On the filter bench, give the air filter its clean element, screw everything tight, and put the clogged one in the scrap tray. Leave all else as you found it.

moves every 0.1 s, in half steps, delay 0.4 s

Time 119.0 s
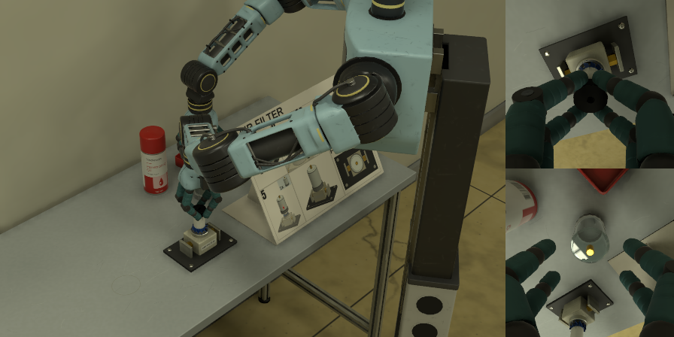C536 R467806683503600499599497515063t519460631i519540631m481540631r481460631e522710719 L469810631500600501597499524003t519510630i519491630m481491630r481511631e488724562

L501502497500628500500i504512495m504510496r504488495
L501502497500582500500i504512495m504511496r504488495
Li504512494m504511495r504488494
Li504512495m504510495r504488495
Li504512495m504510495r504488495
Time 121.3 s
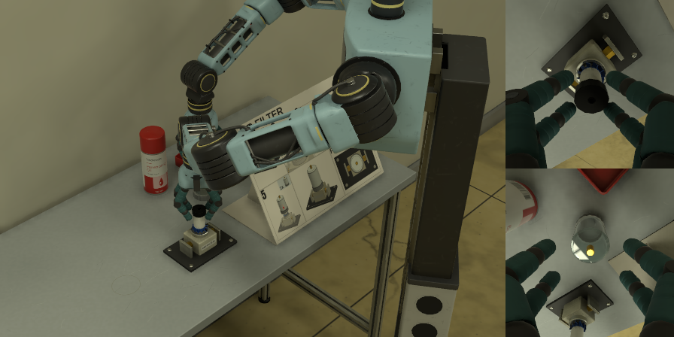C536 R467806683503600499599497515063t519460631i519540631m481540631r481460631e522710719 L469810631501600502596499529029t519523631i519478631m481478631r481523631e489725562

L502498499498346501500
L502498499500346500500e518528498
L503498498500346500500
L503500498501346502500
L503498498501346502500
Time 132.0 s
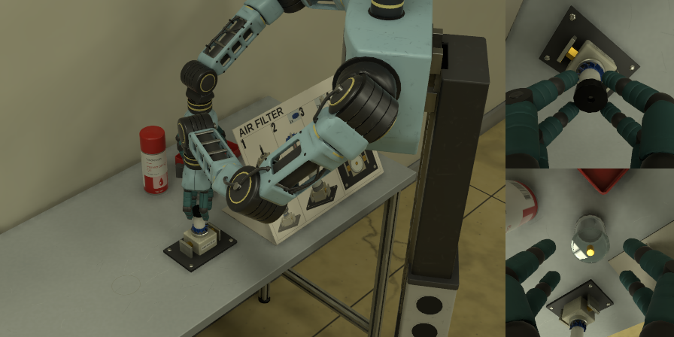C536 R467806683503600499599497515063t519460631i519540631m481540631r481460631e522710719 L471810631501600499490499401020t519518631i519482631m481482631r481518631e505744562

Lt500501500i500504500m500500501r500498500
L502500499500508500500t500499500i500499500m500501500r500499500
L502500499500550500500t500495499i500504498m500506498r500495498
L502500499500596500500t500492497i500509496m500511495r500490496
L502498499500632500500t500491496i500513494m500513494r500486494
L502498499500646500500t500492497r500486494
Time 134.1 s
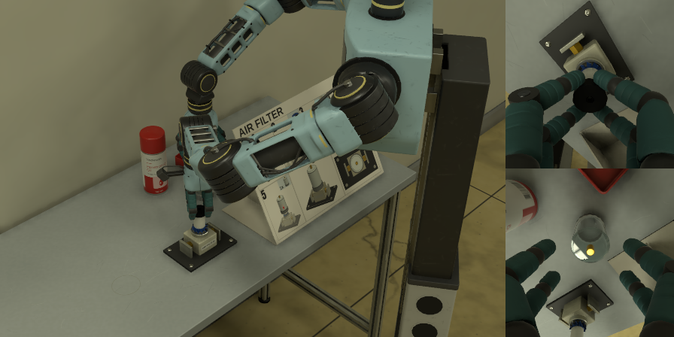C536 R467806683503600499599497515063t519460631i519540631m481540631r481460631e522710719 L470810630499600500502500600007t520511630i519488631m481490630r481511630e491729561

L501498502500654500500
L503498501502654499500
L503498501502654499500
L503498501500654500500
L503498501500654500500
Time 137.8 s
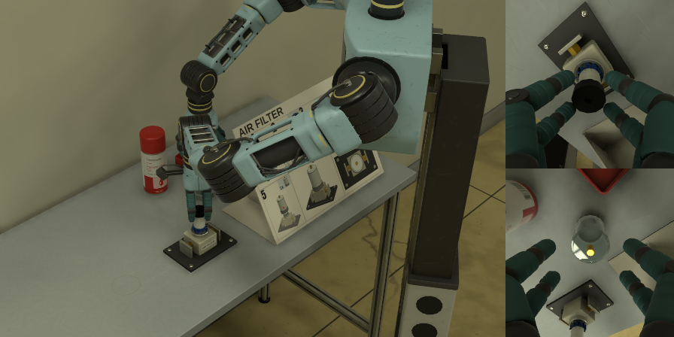C536 R467806683503600499599497515063t519460631i519540631m481540631r481460631e522709719 L470810630499600500463499593028t518522630i519478631m481478631r481523631e493731561

L502498499498346501500
L502500499498346501500
L503500498500346500500
L503500498500346500500
L502500496500346500500
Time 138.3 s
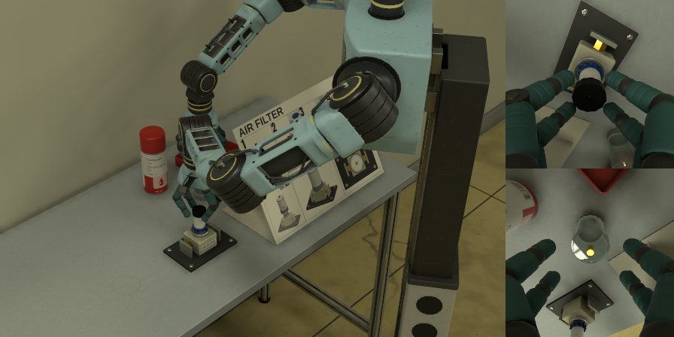C536 R467806683503600499599497515063t519460631i519540631m481540631r481460631e522709719 L471810630499600499400499509028t518522630i519478631m481478631r481523631e497737561

L501500497500348500500
L502500499500374500500
L502498499500420500500
hold
hold
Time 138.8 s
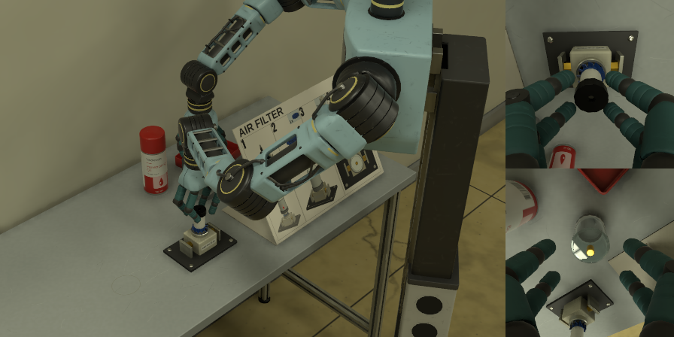C536 R467806683503600499599497515063t519460631i519540631m481540631r481460631e522709719 L472810631501600498446499416028t518522630i519478631m481478631r481523631e502742562

hold
hold
L503498498501500502500t500497500i500504500m500504500r500496500
hold
Lt500497500i500504500m500504500
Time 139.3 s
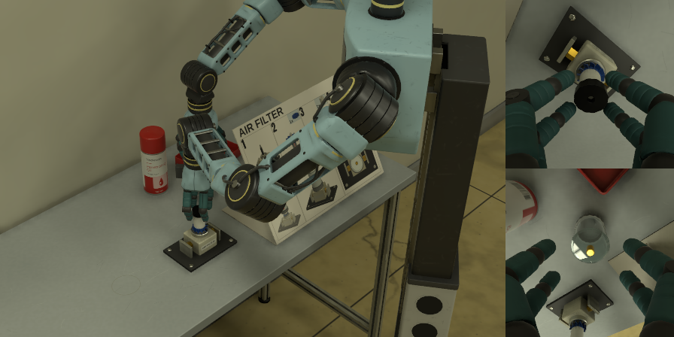C536 R467806683503600499599497515063t519460631i519540631m481540631r481460631e522709719 L471810631502600499489499401028t518522630i519478631m481478631r481523631e504744563

Lt500497500i500504500m500504500r500496500
L501500497t500497500i500504500m500504500
Lt500497500i500504500m500504500r500496500
Lt500497500i500504500m500504500r500496500
L501498497500502500500t500497500i500504500m500504500
Lt500497500i500504500m500504500r500499500
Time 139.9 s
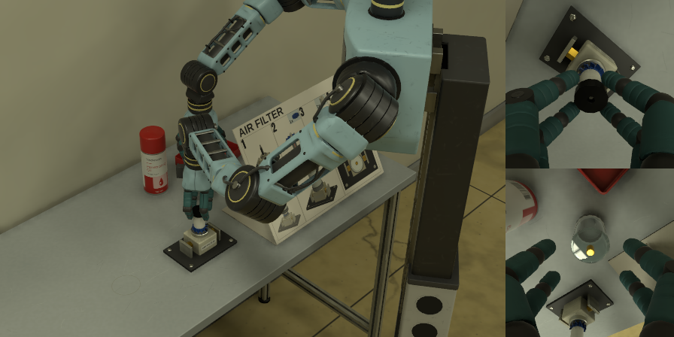C536 R467806683503600499599497515063t519460631i519540631m481540631r481460631e522709719 L471810631501600499489499401018t518518630i519484631m481483631r481518631e504744562

L502498496500510500500t500502500i500499500m500504500r500501500
L502498496500550500500t500501500i500501499m500501500r500499500
L502498496500596500500t500497499i500506497m500505498r500494498
L502498496500630500500t500494498i500511496m500508496r500490497
L503500498500646500500t500493498i500511496m500509496r500490496
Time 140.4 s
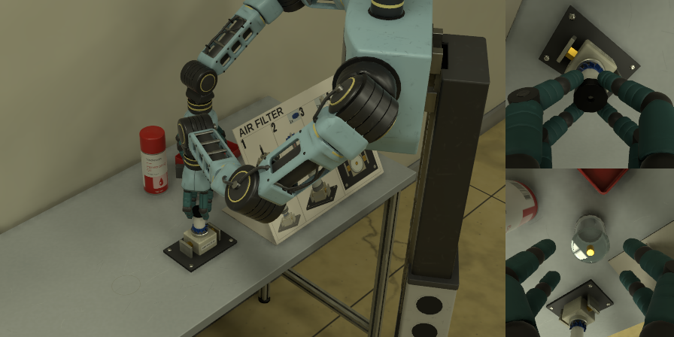C536 R467806683503600499599497515063t519460631i519540631m481540631r481460631e522709719 L471810631501600499488499401012t518515631i519486631m481487631r481516631e504744562

L503500498500652500500t500494498i500512496m500510496r500491497
L502498499500654500500t500493498m500510496r500490496
L502498499500654500500i500511495e479478501
L501498497500652500500
L501498497500654500500
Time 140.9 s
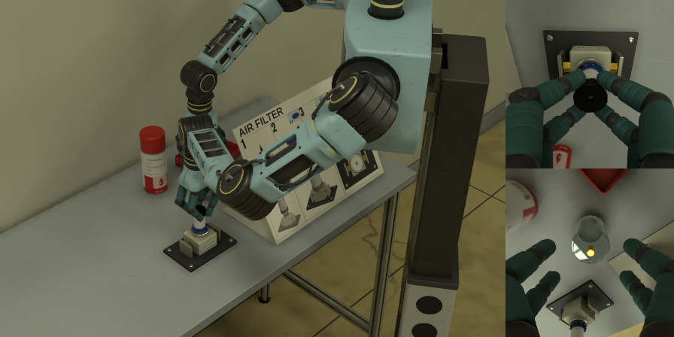C536 R467806683503600499599497515063t519460631i519540631m481540631r481460631e522709719 L472810631500600498418499443008t519513630i519489630m481490630r481512630e499739561

L502498499500654500500
L500498500502654499500
L500498500502654499500
L500498500502654499500
L500498500500654500500
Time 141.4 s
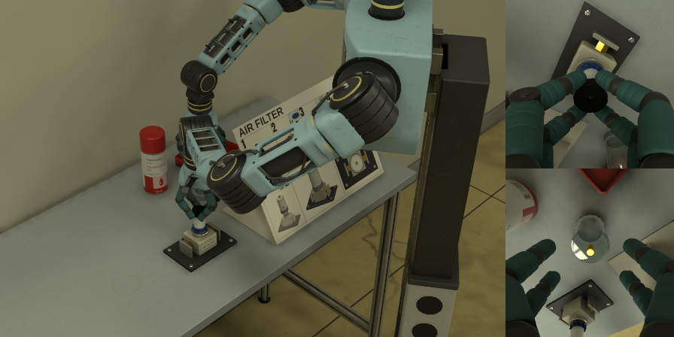C536 R467806683503600499599497515063t519460631i519540631m481540631r481460631e522709719 L471810630499600499412499547007t519512630i519489630m481490630r481511630e495734561

L501498502501654502500
L501498502500654500500
L500498500502654499500
L500498500502654499500
L501498502502654499500
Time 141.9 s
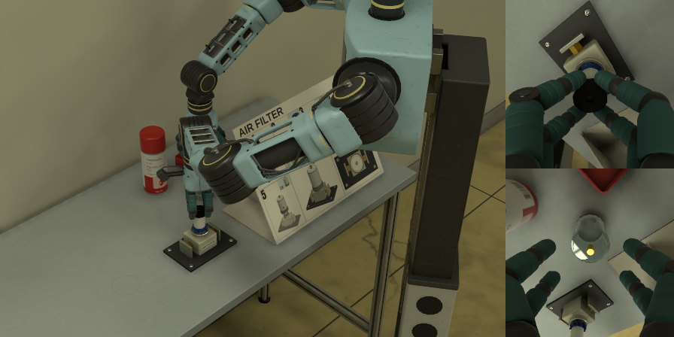C536 R467806683503600499599497515063t519460631i519540631m481540631r481460631e522709719 L470811630499600500502500600007t519512630i519489630m481490630r481511630e491729561

L503498501500654500500
L503498501500654500500
L503498501500654500500
L503498501500652500500
L503498501500654500500
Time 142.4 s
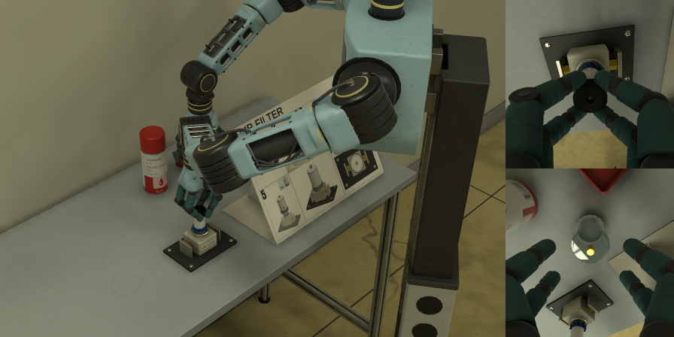C536 R467806683503600499599497515063t519460631i519540631m481540631r481460631e522709719 L470811631501600501590499543006t519512630i519489630m481490630r481511630e489725562

L503498501500654500500
L503498501500646500500
L503498501500604500500
L503498498500558500500
L503498498
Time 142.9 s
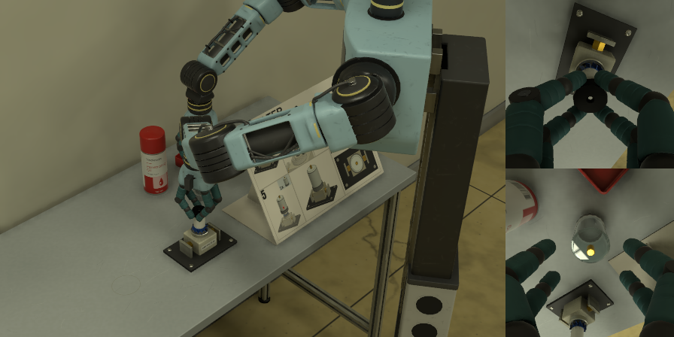C536 R467806683503600499599497515063t519460631i519540631m481540631r481460631e522709719 L470811632501600500580499440006t519512630i519489630m481491630r481511630e487721564

Lt499497498i500509496m500507496r500493497
Lt499498499i500507498m500505498r500495498
hold
Lt500498499i500505498m500504498r500496498
Lt500503501i500499500m500498500r500502500
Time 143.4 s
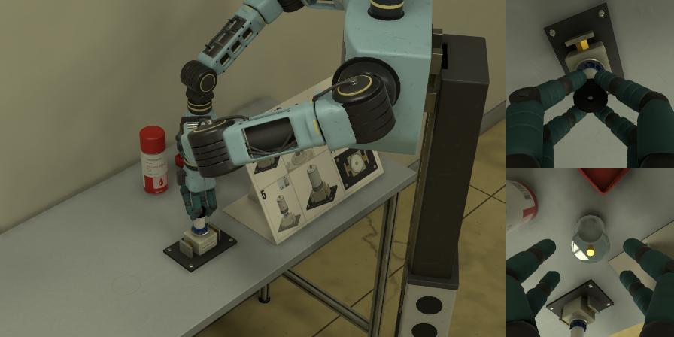C536 R467806683503600499599497515063t519460631i519540631m481540631r481460631e522709719 L471811632501600500544499410007t519512630i519489630m481491630r481511630e486719564

Lt500507501i500492501m500490501r500508501
Lt500509501i500489501m500488501r500510501
L503498498500474500500t499508501i500489501m500488501r500510501
L502498496500430500500t500504500i500493500r500506500
L501498497500388500500i500497500m500497500r500502500
L501500497500366500500m500500499e510522494
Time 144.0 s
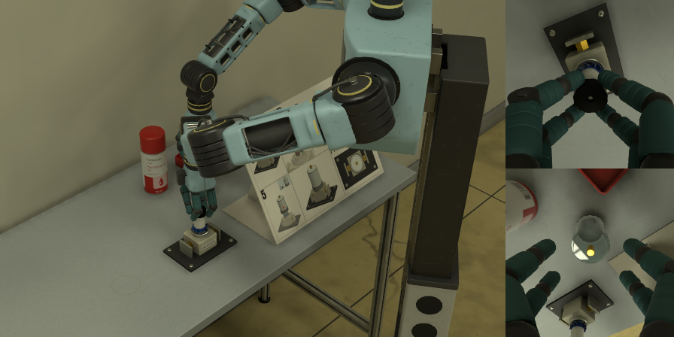C536 R467806683503600499599497515063t519460631i519540631m481540631r481460631e522709719 L471811632501600500544499410018t519518631i519484631m481484631r481517630e486719564

L501500497500356500500i500501500m500501500
L501500497500354500500
L501500497501354502500
L502500496501354502500
L502498496501352502500
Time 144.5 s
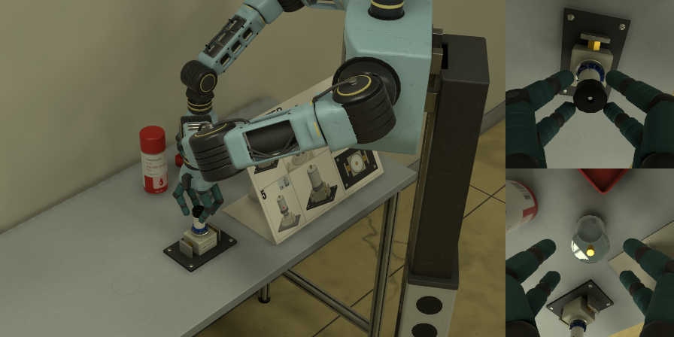C536 R467806683503600499599497515063t519460631i519540631m481540631r481460631e522709719 L470810632502600500592499461029t519522631i519477631m481478631r481522631e488722563

L503498498500352500500
L502498499500352500500
L502500499500354500500
L502500499500354500500
L502498499500354500500
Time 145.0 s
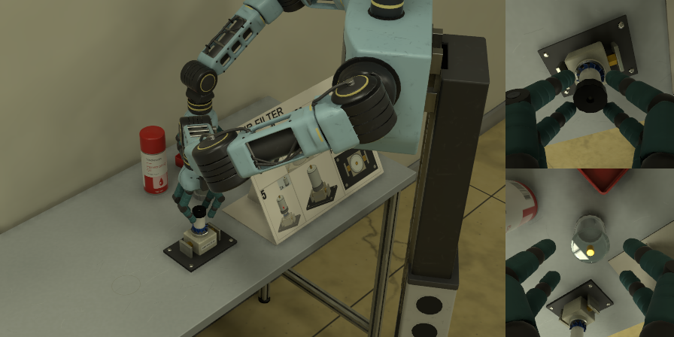C536 R467806683503600499599497515063t519460631i519540631m481540631r481460631e522709719 L469810631500600501579499561028t519522631i519478631m481478631r481522631e489726562

L503498498500352500500
L503498498498352501500
L503500498498352501500
L502500499498354501500
L502500499500354500500
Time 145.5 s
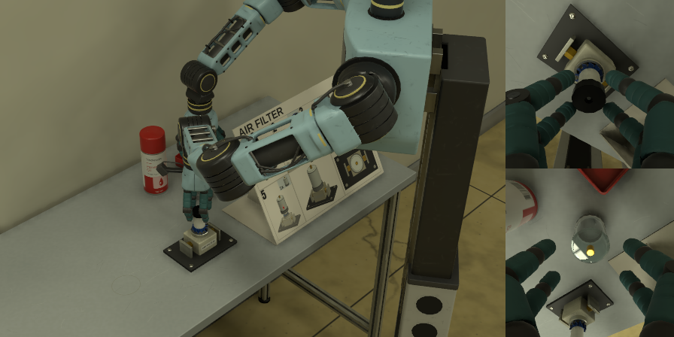C536 R467806683503600499599497515063t519460631i519540631m481540631r481460631e522709719 L470810630499600501487499599028t519522631i519478631m481478631r481522631e492730561

L502500499500354500500e523530502
L501500497500352500500
L502500496498352501500
L502498496498352501500
L503498498500354500500
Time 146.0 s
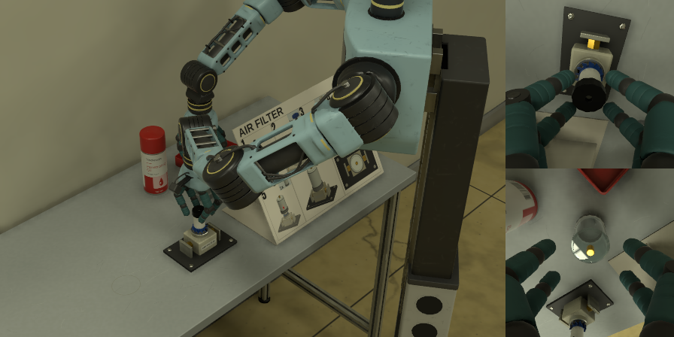C536 R467806683503600499599497515063t519460631i519540631m481540631r481460631e522709719 L471810630499600499407500538028t519522631i519478631m481478631r481522631e495734561

L503498498501354502500
L503498498500354500500
L503500498500378500500
L502500499500422500500
hold
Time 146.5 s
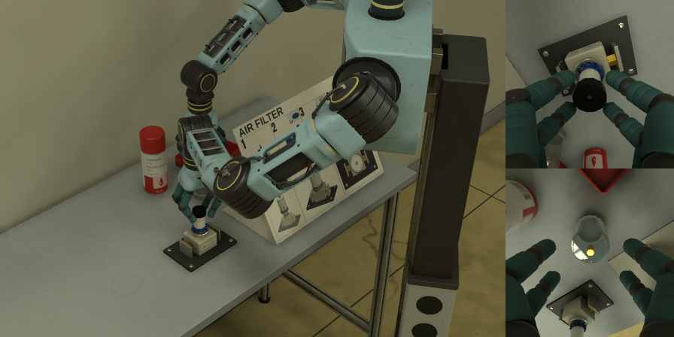C536 R467806683503600499599497515063t519460631i519540631m481540631r481460631e522709719 L471810631500600499421499438028t519522631i519478631m481478631r481522631e500740561

hold
L501498497
hold
Lt500496500i500505500m500505500r500496500
hold
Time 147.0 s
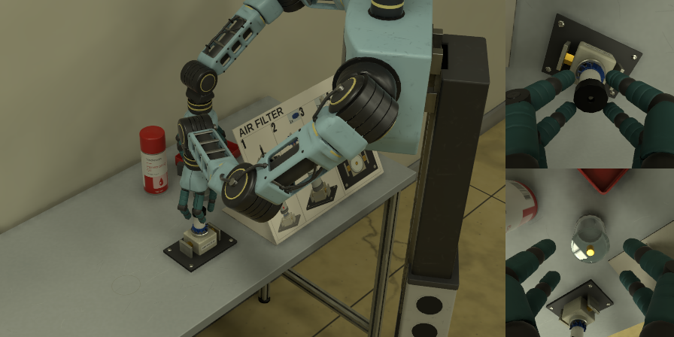C536 R467806683503600499599497515063t519460631i519540631m481540631r481460631e522709719 L471811631501600499465499406028t519522631i519478631m481478631r481522631e503743562

L503496498t500496500i500505500m500505500r500496500
Lt500496500i500505500m500505500r500496500
Lt500496500i500505500m500505500r500496500
Lt500496500i500505500m500505500r500496500
Lt500496500i500505500m500505500r500496500
Lt500496500i500501500m500505500r500496500
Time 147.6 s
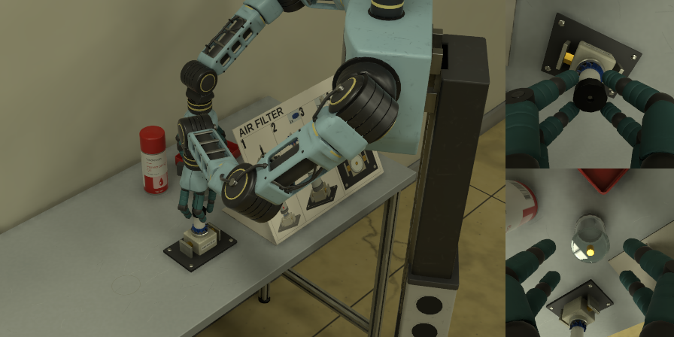C536 R467806683503600499599497515063t519460631i519540631m481540631r481460631e522709719 L471810631501600499465499406019t519518631i519483631m481483631r481519631e503743562

L501500497500502500500t500496500m500500499r500501500
Lt500497499i500507497m500507497r500494498
L502500499500510500500t500493497i500515494m500513494r500487495
L502500499500548500500t500492496i500518492m500517493r500484494
L502498499500592500500t499494497i500513494m500512495r500488495
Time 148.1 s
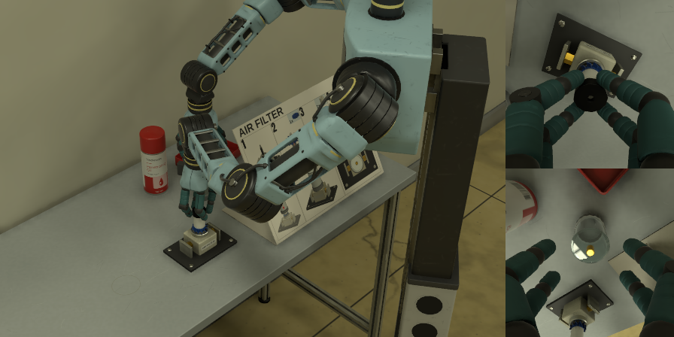C536 R467806683503600499599497515063t519460631i519540631m481540631r481460631e522709719 L471810631501600499465499406010t519513631i519486632m481487632r481515631e503743562

L501498497500626500500t499493497i500513494m500512495r500488495
L501498497501642502500t499492497i500514494m500513494r500486494
L501498497501648502500t499491496i500516493m500514493r500485493
R502504499 L501498497500650500500t499491496i500517492m500515493r500484493
R502522499 L501498497500650500500t499491496
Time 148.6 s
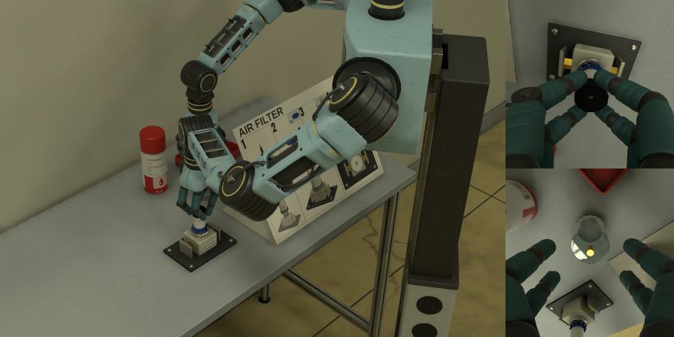C536 R467806683503600499599497515063t519460631i519540631m481540631r481460631e522709719 L472810631500600498430499428005t519511630i519490630m481491630r481512630e500741561

R502544499 L501498497500650500500r500485493
R502568499 L499496498500648500500
R500578500 L500496500500648500500
R502572499499500503500 L500498500500648500500
R503558498 L500498500500650500500
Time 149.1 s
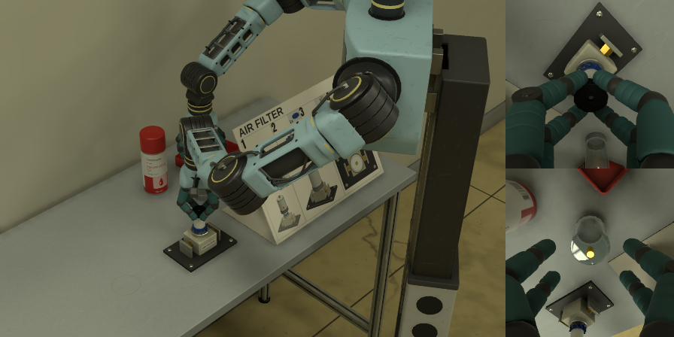C536 R467809683503600499599497515063t519460631i519540631m481540631r481460631e522711718 L471810630499600499403499526004t519510630i519490630m481491630r481511630e495735560

R503536498 L500496500502650499500
L500496500500650500500
L503498501502650499500
L503498501500648500500
L503498501502648499500
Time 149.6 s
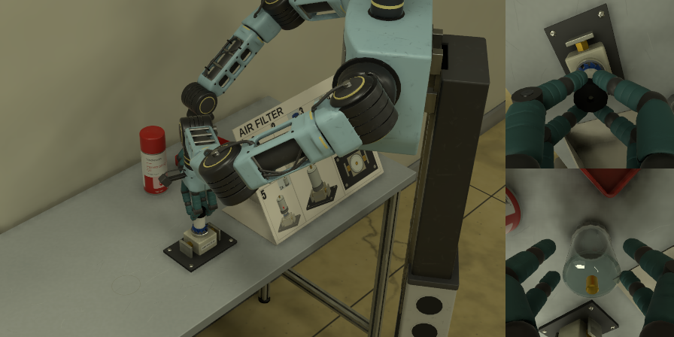C536 R467822682503600499599498515063t519460631i519540631m481540631r481460631e520719713 L470810630499600500475499597004t519510630i519490630m481491630r481511630e492730561

L503498501500650500500
L503496501502650499500
L504496500500648500500
L504498500500634500500
L504498500500616500500
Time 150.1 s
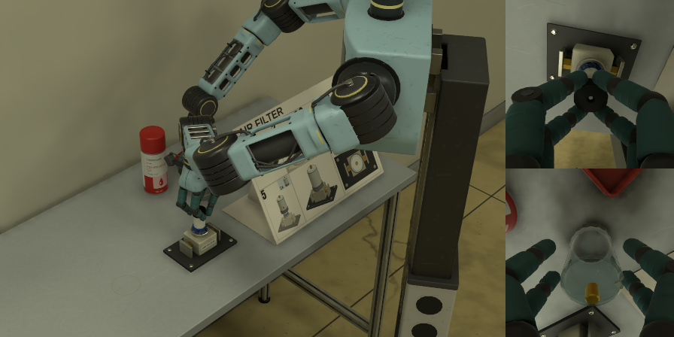C536 R467823682502600499599498515063t519460631i519540631m481540631r481460631e520719713 L469811631500600501573499569003t520510629i519490630m481491630r481511630e489725562

L504496500500600500500
L504496500502588499500
L504496500502580499500
L506496498500572500500
L509494499500552500500
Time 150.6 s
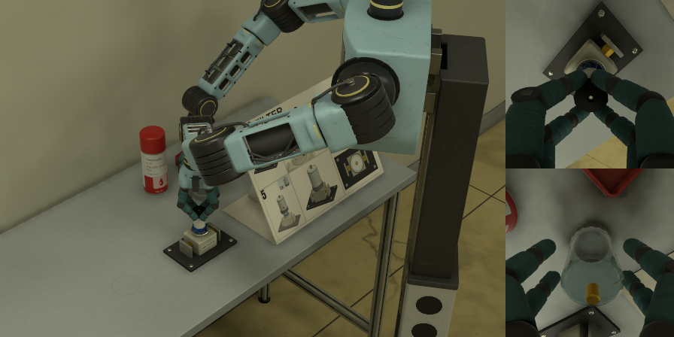C536 R467823683502600499599498515063t519460631i519540631m481540631r481460631e520719713 L470811631501600501599499485002t520508629i519490631m481494629r481511630e487722563

hold
L508494497
hold
hold
hold
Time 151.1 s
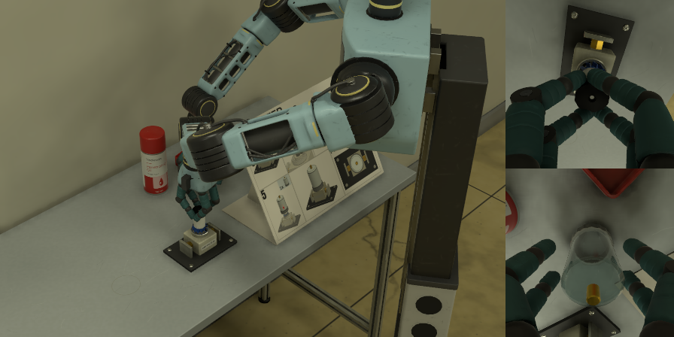C536 R467823683502600499599498515063t519460631i519540631m481540631r481460631e521719713 L470811632501600501583499444000t522505628i519489631m481499628r481510629e487720563

hold
hold
R506496498
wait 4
Rt500505500i500495500m500495500r500505500 Lt498501500i500514494m500503498r500491496
Lt499517504i500494500m500484504r500509502
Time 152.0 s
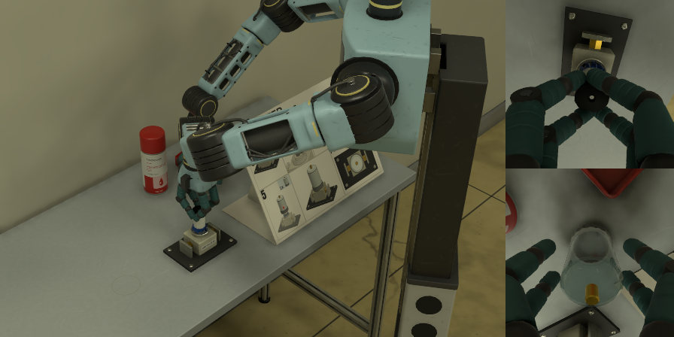C536 R467823683502600499599498515063t519460631i519540631m481540631r481460631e521719713 L470811632501600501582499443000t522504628i519489631m481499628r481510629e487720563

Rt500505500m500495500r500505500 Lt499535505i500471502m500461505r500531503
R505498497t500505500i500495500m500495500r500505500 L507490500t497542504i500464500m500454503r500538502
Rt500505500i500495500m500495500r500505500 L504472502500500500500t497535499i500464498m500452499r500533499e497496499
Rt500505500i500495500m500495500r500505500 L495452496t498517498i500481498m500476497r500518498e492486488
R499500498500498500500t500505500i500495500m500495500r500505500 L477436472500494500500t499506499i500493499m500491499
Rt500505500i500495500m500495500r500505500 L460432445500492500500t499500500
R502498496t500505500i500495500m500495500r500505500 L434442412500486500500m500502501r500501500
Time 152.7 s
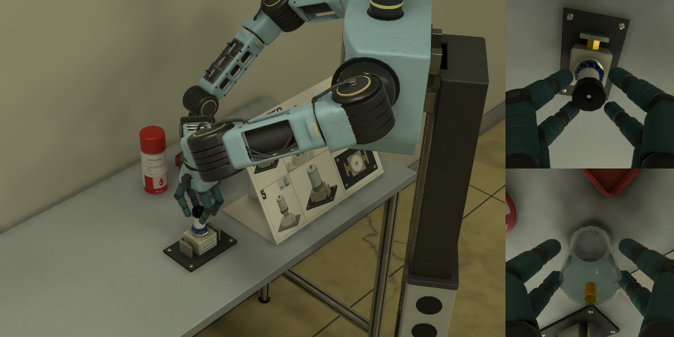C536 R468823682502600499599498515051t519467631i519534631m481534631r481466631e521719713 L471810631501600501582499443059t520539633i519463633m481465633r481537633e487720563

Rt500505500i500495500m500495500r500505500 L416456390499482498500t500499500
Rt500505500i500494500m500495500r500505500 L402470375499480498500m500501500
R502494499t500499500i500499500m500495500r500505500 L398480370499478498500
R502480499t500501500i500498500m500499500r500501500 L398488370498478501500
R502462496t500513496i500479493m500481494r500519494 L404492376498480501500
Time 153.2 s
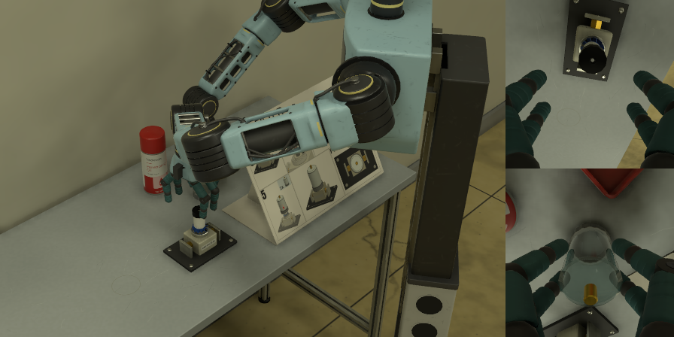C536 R467823682502600499599498516037t519474631i519528631m481528631r481472631e521719713 L463798623501600501585500447081t518549631i519451631m481450631r481548631e484713551

R502434492500496500500t500524490i500465484m500467485r500533485e500460522 L421492394498484501500
R502412480500492500500t500525489i500463482m500464483r500535483e494450520 L438492418500486500500
R503400460500486500500t500526489i500461479m500462480r500538480 L463494450
R505398437502478499500t499528487i500457475m500458476r500541476 L484496475
R507408415501470497500t499530485i500454470m500455471r500544472 L496498490
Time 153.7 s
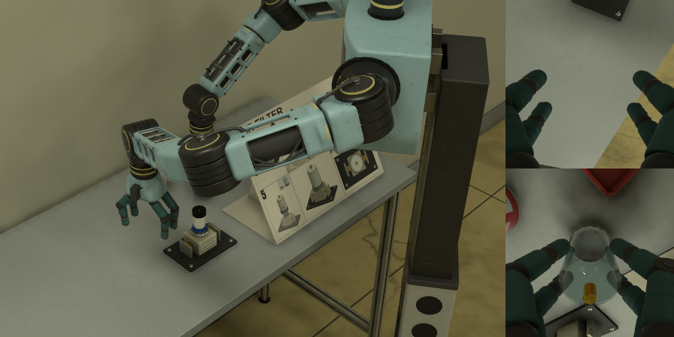C536 R468819682502600499599498516032t519476631i519525631m481525631r481476631e521716715 L442795597502600501592499460081t519549631i519451631m481451631r481549631e485710538

R508420398501464497500
R505432385499460498500
R503442377500456500500i500454471e455484444
R503452375500454500500e451488431
R505458374500454500500e451488422
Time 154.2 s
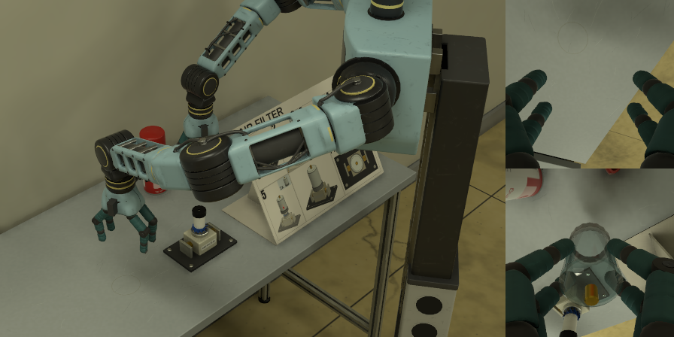C536 R468800671502600500596498529029t520478630i519524631m481523631r481477630e518707716 L435794589502600501594498465081t519549631i519451631m481451631r481549631e486710536

R507470377500454500500
R509482383500456500500t499528487i500457474m500458475r500541475
R509500409500466500500t499522492i500464482m500465483r500534483
R507516436498478501500t499521492i500465483m500466484r500533484
R505518466498488501500t499523491i500463481m500464482r500535482
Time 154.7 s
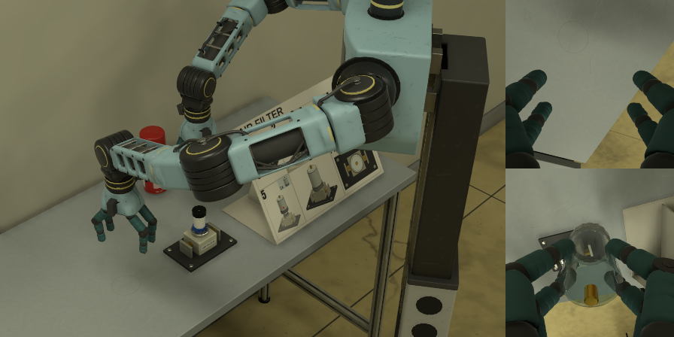C536 R468790645502600501582498558029t520478630i519524631m481523631r481477630e509704702 L435794588502600501594498465081t519549631i519451631m481451631r481549631e486710536

Rt499526489i500459477m500460478r500539478
Rt499525489i501460478m501461479r501538479
Rt499521492i501465483m501466484r501533484
Ri501465483m501466484r501533484
R503498501i501465483m501466484r501533484
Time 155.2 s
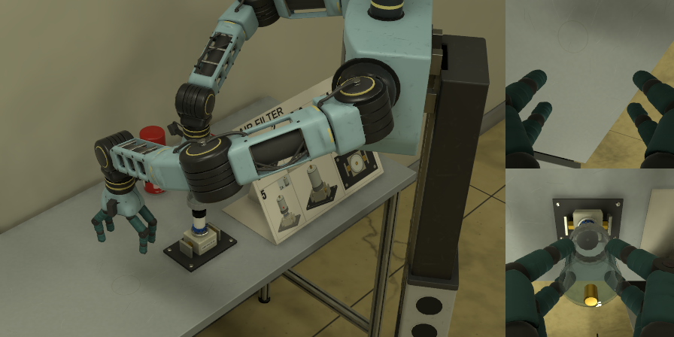C536 R469791629502600501569498573030t520478630i519524631m481523631r481477630e505706692 L435794588502600501594499465081t519549631i519451631m481451631r481549631e486710536

hold
hold
R502500503 L504498502
hold
R502500503
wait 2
R503516501
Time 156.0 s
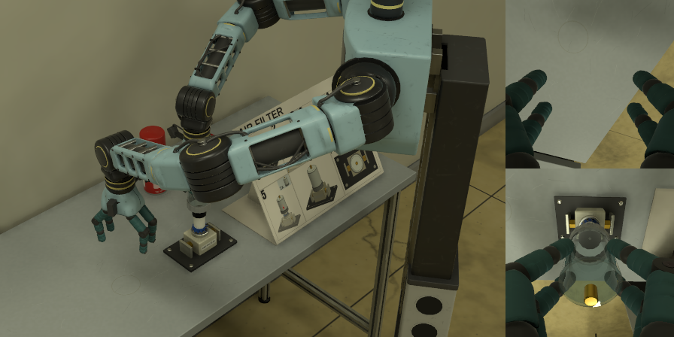C536 R469791629502600501569498573030t520478630i519524631m481523631r481477630e505707692 L435794589502600501594498465081t519549631i519451631m481451631r481549631e486710536

R503534498
R506552498t498521492i501465483m501466484r501533484
R506560498t498523491i501463481m501464482r501535482
R506560501t498526489i501459477m501460478r501539478
R504556502t499529487i501455473m501457474r501543474
R502544503t499530486i501454471m501455472r501544472
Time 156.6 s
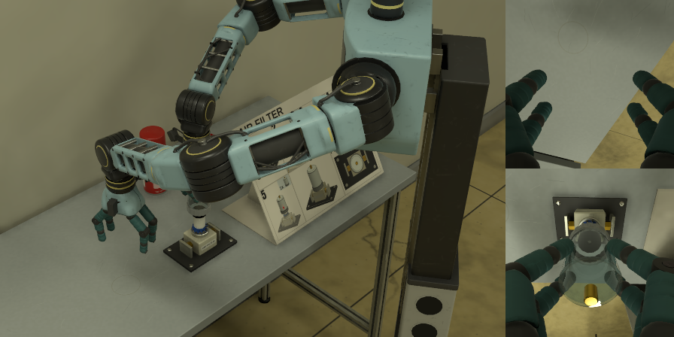C536 R469796629502600501569498573030t520478630i519524631m481523631r481477630e505709691 L435794589502600501594499465081t519549631i519451631m481451631r481549631e486710536

R502534503i501454471m501455472r501544472e501514487
R504526502i501454471m501455472r501544472
R503520501i501454471m501455472r501544472
R503512501t499528488i501457474m501458475r501542475
Rt499522491i501464481m501465482r501535482
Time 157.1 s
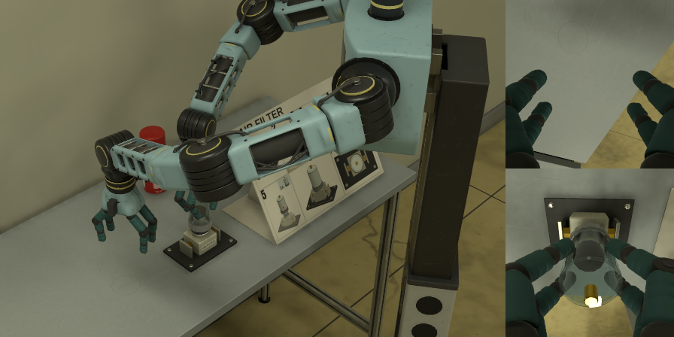C536 R469807629502600501569498573029t519478630i519524631m481523631r481477630e506715688 L435794589502600501594499465081t519549631i519451631m481451631r481549631e486710536

Ri501463481m501464482r501535482
Rt498523491i502463481m502465482r502535482
R506500501t498526489i501459477m501461478r501539478
Rt498529487i501456473m501458474r501543474
R506500501500526500500t499530486i501454471m501456472r501545472
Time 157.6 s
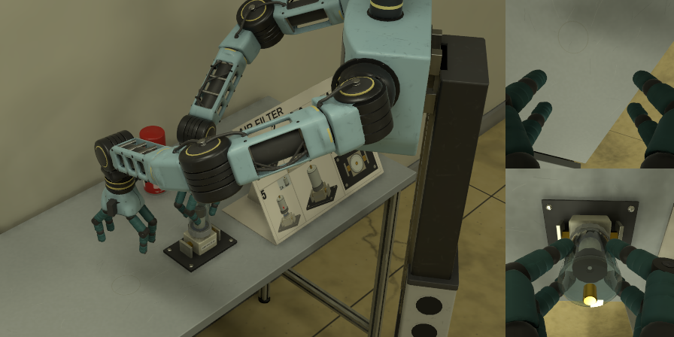C536 R469810629502600501569498573030t520477630i519524631m481523630r481477630e506716687 L435794588502600501594498465081t519549631i519451631m481451631r481549631e486710536

R506500501500572500500i501455471m501456472r501544472
R506500501500616500500i501455471m501456472r501544472
R504500502500642500500i501455471m501456472r501544472e506514501
R504500502500652500500i502455471m502456472r502544472
R504502502500654500500i502455471m502456472r502545472
R504502502500654500500i502455471m502456472r502545472e508516502
